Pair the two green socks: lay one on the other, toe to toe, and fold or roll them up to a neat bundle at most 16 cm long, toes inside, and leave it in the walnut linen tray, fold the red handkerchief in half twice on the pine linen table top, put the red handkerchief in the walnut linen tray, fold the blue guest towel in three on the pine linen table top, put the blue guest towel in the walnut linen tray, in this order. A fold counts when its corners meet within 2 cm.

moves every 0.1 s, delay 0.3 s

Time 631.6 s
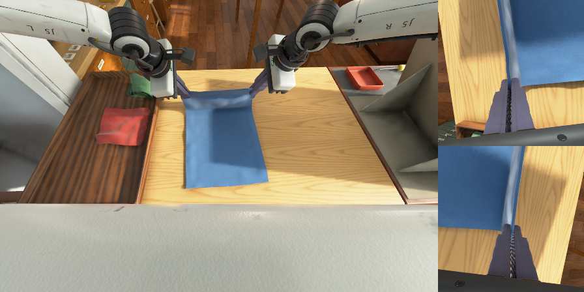C560 R531598359476588541495457590003e597511291 L473598354518589542502543410003e402508293 E500560

R502508486505500500500 L500509487504500501500
R502508486505500500500 L500509487505500501500
R502509486504500500500 L500509486505500501500
R503509486504501500500 L500509486505499501500
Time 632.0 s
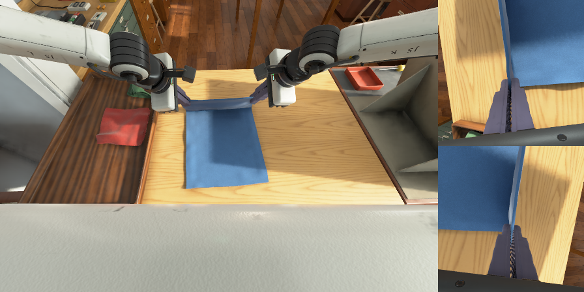C560 R531602353476585546495451587003e602514289 L473601349518586547502548412003e398512292 E500560

R503510487505501500500 L501510487505499501500
R502510489505500500500 L501511488504500501500
R501510490504500500500 L500511489504500501500
R501511489503501500500 L499512489503500500500
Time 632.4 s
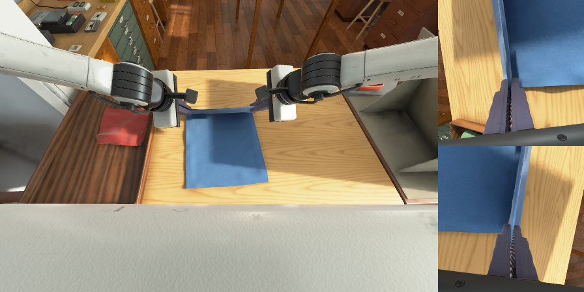C560 R532606347476582552496446584003e606517287 L474605343517583554502554416003e397515292 E500560

R502512489503501500500 L500514489503500500500
R501513489503500500500 L500514490503500501500
R502514490503500500500e508525495 L501514490503500501500
R502513490503500500500 L500513491503499501500
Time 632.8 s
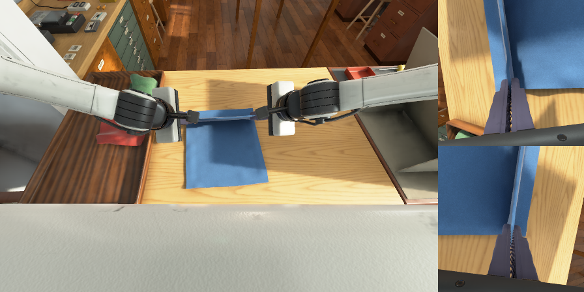C560 R532611342475579556496441581003e609523286 L474610338518580558502558419003e397521293 E500560

R501510492503500500500 L500511492503499501500e504511504
R501507494503500500500 L499508494503500500500
R501505497502500500500 L499505496
hold
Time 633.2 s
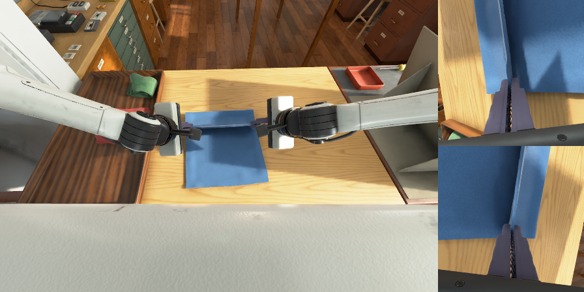C560 R532616337475577559496438578003e611531285 L475615333516577561502562422003e397527295 E500560

hold
hold
R501502499 L500502499
R501504497499500499500 L500504497499500501500
R501505497 L500505496498500501500
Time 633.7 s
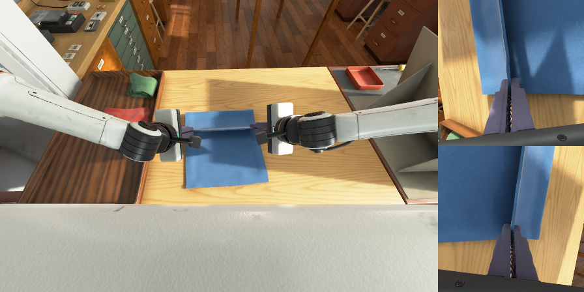C560 R532618336475575561496436577003e612534284 L475617332517576563501564423003e398529295 E500560

R501504497498500500500 L500505495498500500500
R502505497498501500500 L500505495498499500500
R502505497 L500505496e499507500
R501505496498500499500 L500505496498500500500
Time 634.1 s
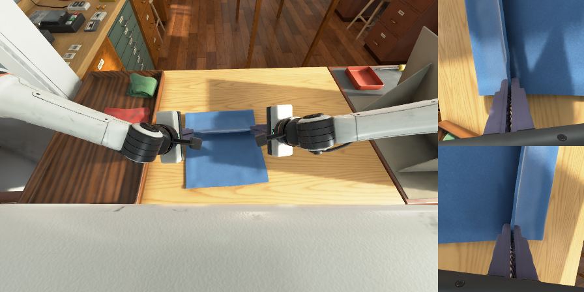C560 R532619335475576560496437578003e612535284 L475619331517577561501562422003e398530296 E500560

R501505496e499499501 L500504496e495509497
R501503498 L500502497
L499501499
hold
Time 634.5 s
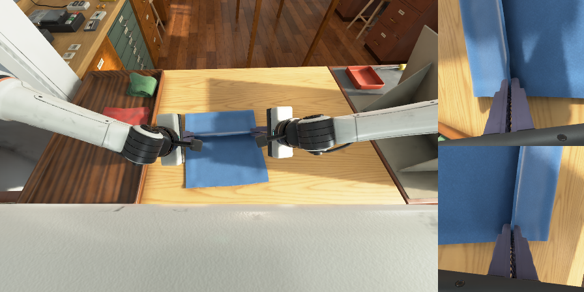C560 R533621333475578558496440580003e612535284 L475621329517579559502560420003e398532295 E500560

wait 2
R501500500500500500514 L499500501500500500514
R501500501500500500508 L499499501500500500508
R501499502 L499498502
R500499502499500500513 L500499501
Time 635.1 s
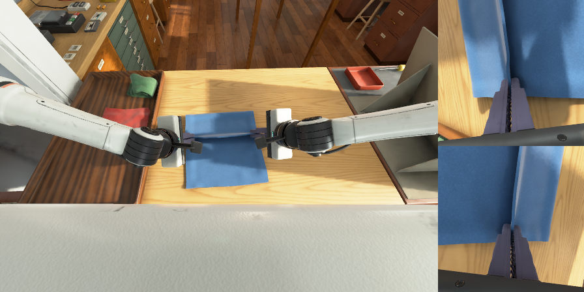C560 R533622333475578558496440580003e612536284 L475622328517579559501560420003e397534295 E500560

R499499501 L500499502
R499498501500500500500 L500498502500500500505
R500496498 L500496499
R501495495 L500495495
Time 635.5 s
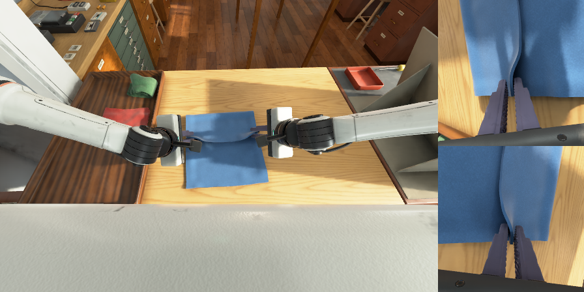C560 R533622334475578557496440580011e612535284 L475621329517579559501560420011e397534295 E500560

R502495494 L499495493
R501495493 L499495493
R501495493 L499495494
R502495494 L500495494
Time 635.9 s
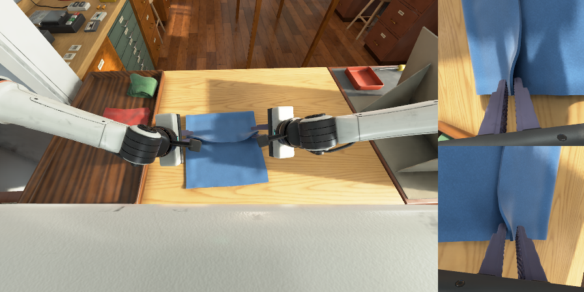C560 R533620333475578557496440580016e613535284 L475619328517579559502560420016e396533294 E500560

R502495494 L500495493
R501494493499500500506 L500495492499500501506
R501493492497500500500 L500493492497500500500
R501492492495500500512 L501492491495500499506
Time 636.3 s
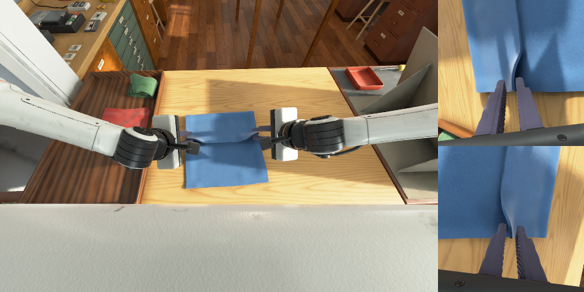C560 R534618330475578557496440580016e614534282 L474617325517579559502560420016e395532294 E500560

R501491491494500500500e502484498 L500492491494500499500
R501491490494499500506 L500492491493500499505
R501492489493499500500 L500492491493501499500
R501492489493500500505 L501491491494501498506
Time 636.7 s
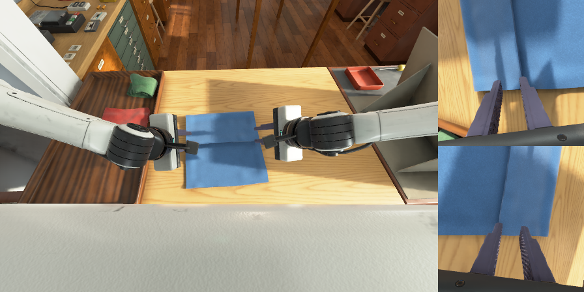C560 R534614326475581553496444583028e616531281 L474614321518582555502556417028e394530293 E500560

R500491490493500500500 L501492491494500498500
R500491490493499500506 L501492491493500499506e498487496
R500491490494499501500 L501492491493501499500
R500492490494500501500e501489497 L500492491494501499500
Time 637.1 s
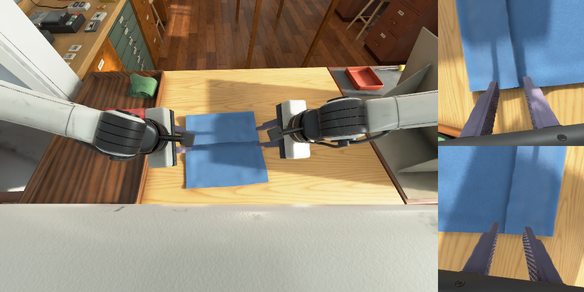C560 R535611322475586545496453588039e616525279 L474610318520586547502547412039e392525291 E500560

R500495494496500500500 L500495494
L500498498
hold
hold
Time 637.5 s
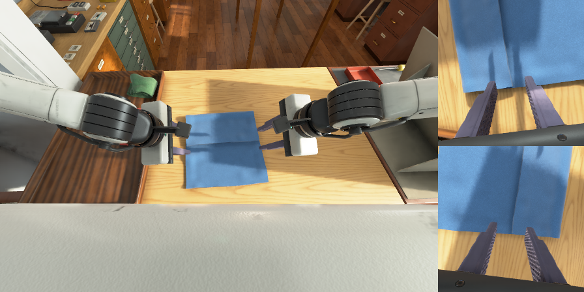C560 R535607318473589537495461592045e617521277 L475607314522590539502539408045e390521289 E500560

R500502494498500499500 L501503494498500501500
R500504489496501498500 L501505488496499502500
R500506487496501497500 L502506486495499502500
R500507486496500497500 L503505486495499502500
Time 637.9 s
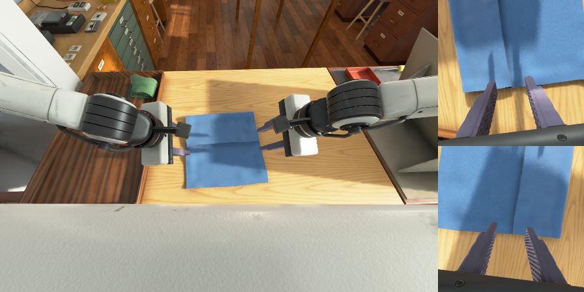C560 R535607317474590536495462592045e617521278 L475607313521590538502539408045e390520289 E500560

R500506486496500497500 L503505486495499502500
R501506486495501497500 L503506486495500502500
R500506486495501497500 L503506485495500502500
R500506486496501497500 L502506485495499502500
